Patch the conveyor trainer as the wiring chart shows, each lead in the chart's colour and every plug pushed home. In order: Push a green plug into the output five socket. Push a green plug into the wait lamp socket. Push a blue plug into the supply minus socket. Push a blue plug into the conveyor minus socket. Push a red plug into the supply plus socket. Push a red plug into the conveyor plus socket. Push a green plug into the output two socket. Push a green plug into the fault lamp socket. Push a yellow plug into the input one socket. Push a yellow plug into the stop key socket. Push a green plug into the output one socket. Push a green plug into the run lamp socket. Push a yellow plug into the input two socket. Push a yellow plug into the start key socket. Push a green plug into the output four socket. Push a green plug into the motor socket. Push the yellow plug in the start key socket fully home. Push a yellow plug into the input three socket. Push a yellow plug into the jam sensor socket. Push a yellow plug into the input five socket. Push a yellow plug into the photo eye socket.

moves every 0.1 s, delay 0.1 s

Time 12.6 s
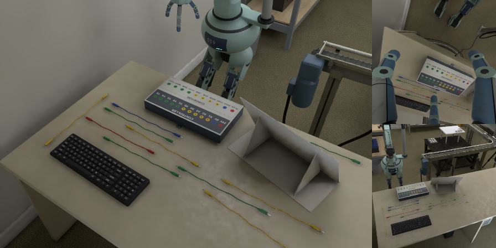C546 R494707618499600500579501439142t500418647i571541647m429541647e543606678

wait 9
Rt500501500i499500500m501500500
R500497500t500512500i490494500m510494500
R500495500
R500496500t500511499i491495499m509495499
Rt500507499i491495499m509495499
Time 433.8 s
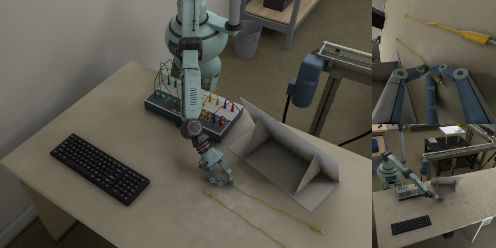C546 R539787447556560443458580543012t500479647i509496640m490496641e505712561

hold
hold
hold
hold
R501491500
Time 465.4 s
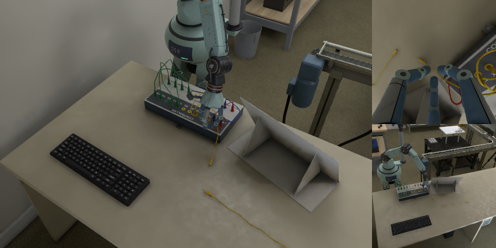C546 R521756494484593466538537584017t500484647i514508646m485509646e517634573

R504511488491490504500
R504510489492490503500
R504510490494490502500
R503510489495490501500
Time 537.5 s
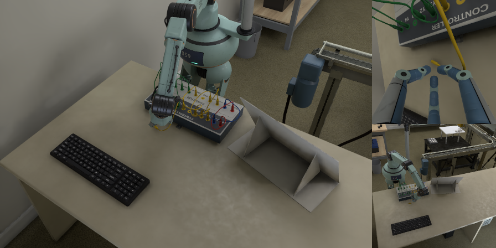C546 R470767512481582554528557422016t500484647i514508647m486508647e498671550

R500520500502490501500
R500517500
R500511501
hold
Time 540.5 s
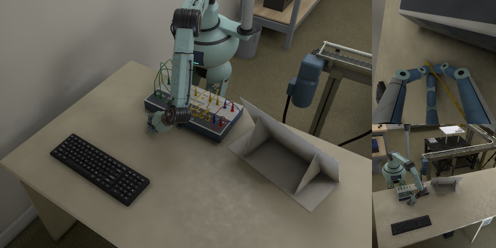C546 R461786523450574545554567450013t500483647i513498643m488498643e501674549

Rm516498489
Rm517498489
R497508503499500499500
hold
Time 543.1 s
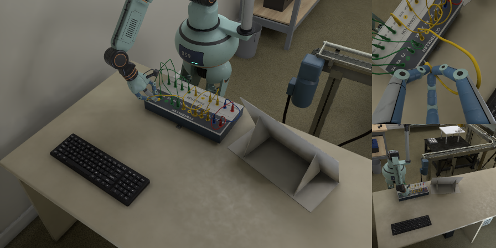C546 R465747527551586502454529416008t500482647i510498642m493498641e472636576

R506487507499525485500
R506487507500525485500
R507488507500525485500
R507488507501524485500
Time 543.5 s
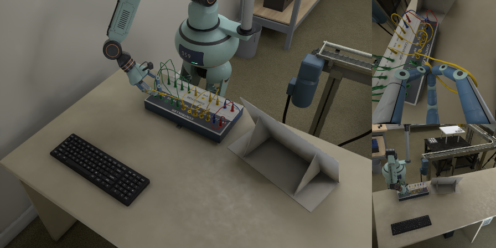C546 R468740529565572475432542440008t500482647i510498642m493498641e467630585

R508489508501524484500
R509489508502524485500
R508490508502523486500
R505494504501514491500
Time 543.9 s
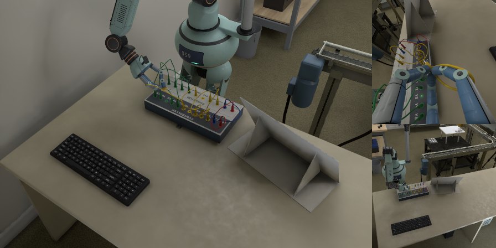C546 R473735532566558453426559468007t500482647i509498642m493498641e466626591

R501498501500505496500
hold
hold
R505496504502510494500
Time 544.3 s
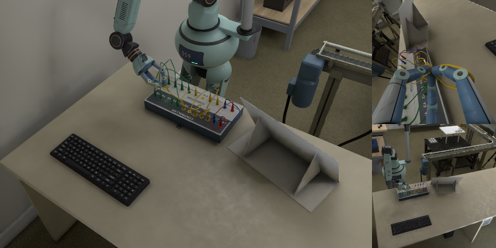C546 R473734532565554447427563474007t500482647i509498642m493498641e465626592

R510492508503520488500
R512491510504524487500
R514492510506524488500
R516492509510523495500
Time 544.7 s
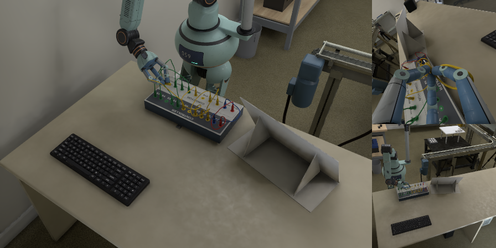C546 R477732534558548434432573494007t500482647i509498642m492498641e467622595

R519492509514521503500
R522494510515511512500
R523496511516501519500
R523498510517496523500
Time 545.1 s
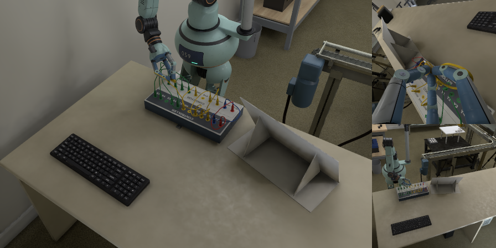C546 R484729538537561430433570526007t500482647i509498642m493498641e481609600

R524500510517493524500
R525503510516492524500
R525505510515491524500
R525508511514490524500
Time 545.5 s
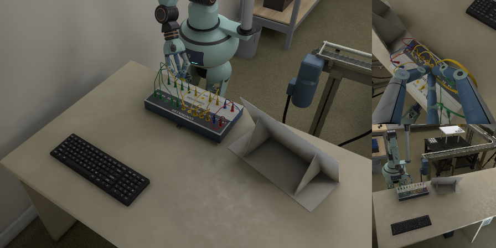C546 R494730543516585450412535532007t500482647i509498642m492498641e501599608

R525510510513489524500
R525512511513489524500
R524513511512489524500
R523515511511488524500
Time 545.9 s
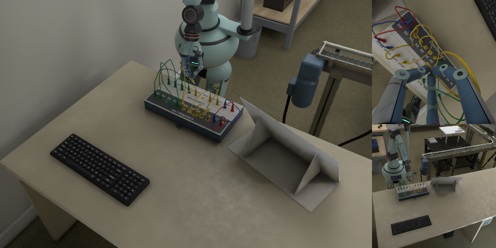C546 R504734548489594468402496521007t500482647i509498642m492498641e512598606

R522516510510487524500
R520518510509486524500
R518521510509486525500
R516524509508487525500
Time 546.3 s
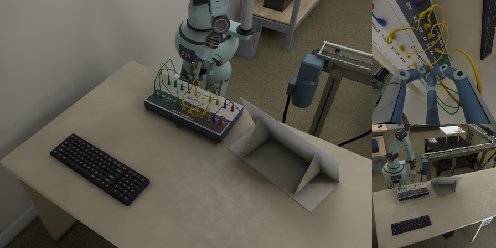C546 R513741553461589477409460499007t500482647i509498642m492498641e526604594

R513526509508488524500
R510528508506490519500
R507529506504493513500
R505526505502496507500
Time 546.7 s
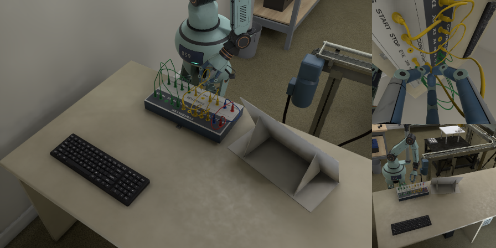C546 R518751556437574477429433479007t500482647i509498642m492498641e546620578

R503519504
R501511502
hold
hold
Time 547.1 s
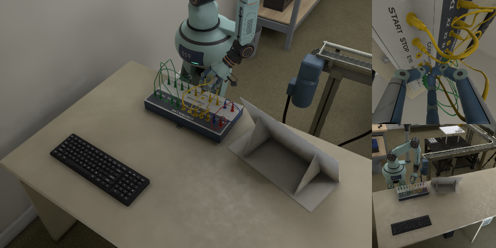C546 R519760558433570476435429475007t500482647i509498642m492498641e554630573

hold
hold
R501500500501500499500
R501502500501500497500
R501504500501500495500
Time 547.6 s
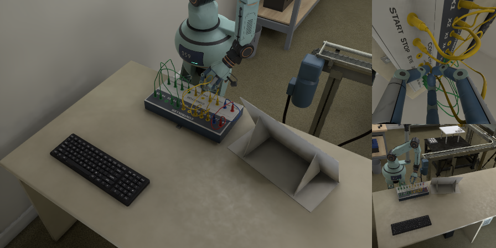C546 R520760558434571476434430474007t500482647i509498642m492498641e553629573

R500504500501500493500
R501504499501500493500
R501504499
R500504500
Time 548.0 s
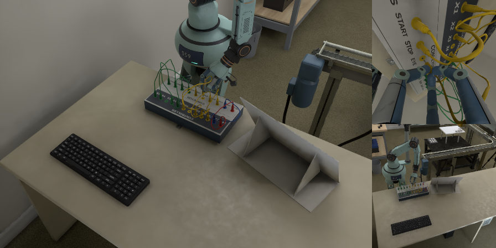C546 R520762557440577477428436474007t500482647i509498642m492498641e550628573

R500504500
R500503500
R500503500
R501504501
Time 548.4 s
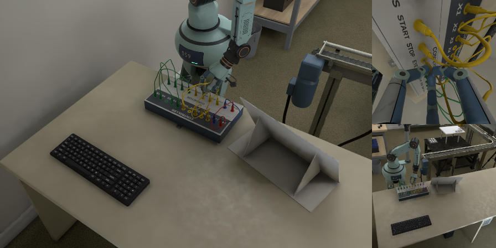C546 R520763557440577477428436473007t500482647i509498642m492498641e550629572

R501504501
R501504500
R501504500
R500500500
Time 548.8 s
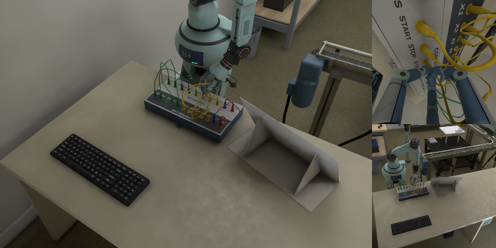C546 R520765558440577477428436474007t500483647i509499642m492499641e551630571

Rt500501500
hold
hold
hold
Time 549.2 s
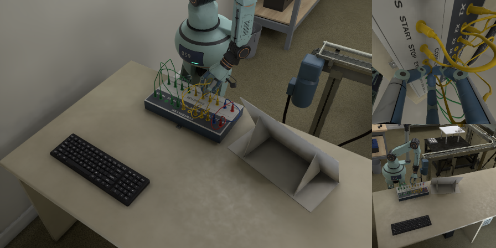C546 R520765558440577477428436473007t500483647i509498642m492498641e551631571

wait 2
R500501500
R500503499
R500504499
R499505500
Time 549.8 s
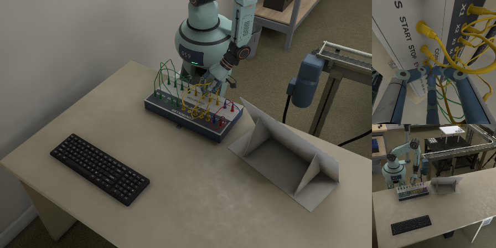C546 R520765558440577477428436474007t500483647i509499642m492499641e551631571

R500506500
R500507500
R500508500
R500509500
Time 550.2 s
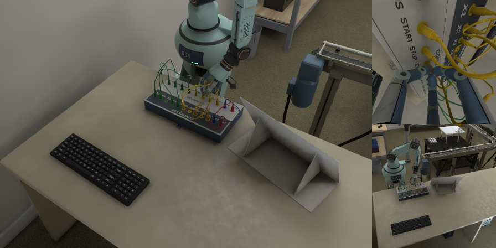C546 R520767558440577477428436474006t500484647i509500642m492501642e552633570

R500508500
hold
hold
Rt500499500i487496493m514496492
R499503500t500487500i519515505m479516505
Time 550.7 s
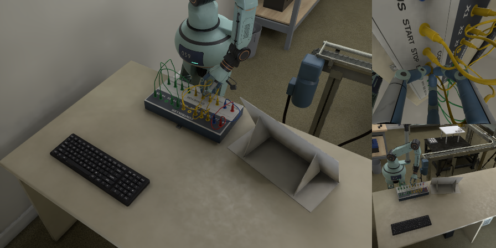C546 R520768558440577477428436474006t500484647i509501642m492502642e552634569

R499500500t500479500i531523505m468523505
Ri535525504m463525504
R499498500i528519500m483510501
R500497500t500493500i517511497m496502500
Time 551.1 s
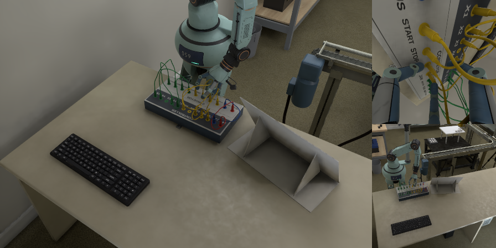C546 R520767558440577477428436473060t500468646i537523647m467520646e552633569

R501496501t500494501i503502499
R504492502t500495500i491493500m503498500
R507488503t500499500i487490501m503498500
R511482504t500501500i489492501
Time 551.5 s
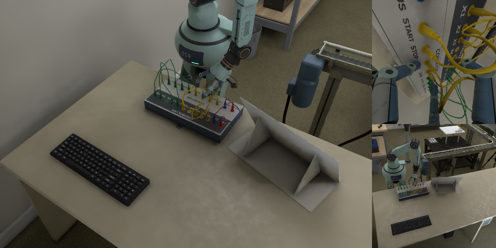C546 R521765558440577477428436473070t500461647i541526646m465521646e552631571

R514478505i492494501
R514477505501500499500i495496500m501499500
R514479504501501498500
R517477501502501496500i500499500
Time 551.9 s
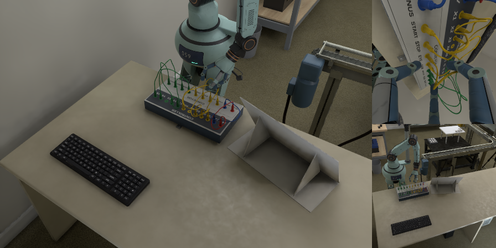C546 R528754560442578478426438473059t500462647i531518646m467519646e552620581

R521473498503500494500i501501500
R521475496503500494500
R518480494
R513486493501500499500
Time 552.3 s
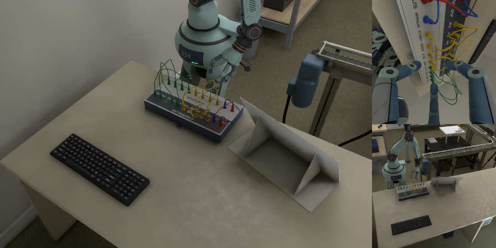C546 R536745560448583480422444471059t500462647i532519646m467519646e549612589

R509490495
R505495497
hold
R500500500
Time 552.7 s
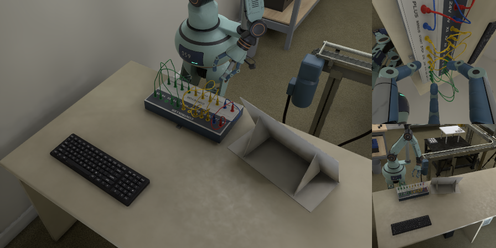C546 R539741558448583481422444471059t500462647i532519646m467519646e548609592

hold
R501499499
R510493493
R520486484500500501500
R526475473499500503500
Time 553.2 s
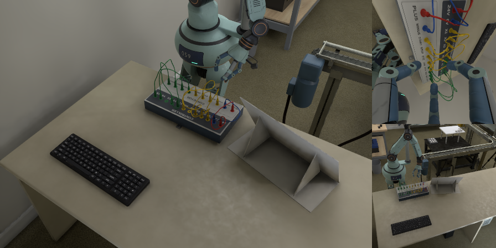C546 R542739556448583481422444471059t500462647i532519646m467519646e548609593

R527468467498500504500
R521467468498500503500
R514472473499500502500
R509478479
